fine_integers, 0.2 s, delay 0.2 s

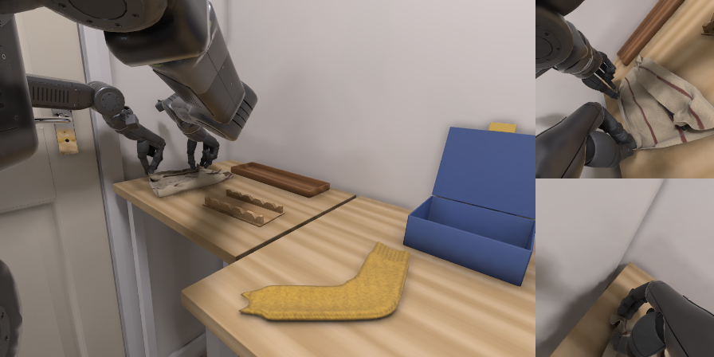R 697 -281 24, 14 13 -98, 68 -73 0, 28, tips 15 25 124, 24 68 125, 6 68 125, -10 40 66, -21 39 60. L 604 -150 38, 16 11 -98, -57 82 -1, 0, tips 14 -41 125, 23 -45 124, 7 -48 126, -10 -43 56, -22 -41 51. Base. Camera -242 -285 273, 93 -22 -30, -22 -97 3
69691,-28143,2440,-28452,-11209,-2734,2807,1534,2511,12414,2373,6796,12517,611,6839,12504,-965,4041,6598,-2071,3925,5962,60401,-15024,3797,-8821,28195,777,0,1396,-4104,12501,2319,-4489,12382,667,-4756,12606,-995,-4281,5606,-2164,-4147,5115,0,0,0

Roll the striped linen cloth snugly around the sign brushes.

69695,-28139,2447,-28452,-11208,-2733,1774,1541,3014,12413,2372,6173,12518,610,6212,12504,-971,3970,6578,-2043,3926,5975,60392,-15036,3796,-8822,28196,777,0,1604,-5852,11863,2134,-4041,12176,570,-4011,12135,-1006,-4307,5579,-2125,-4147,5117,8,-2,-4
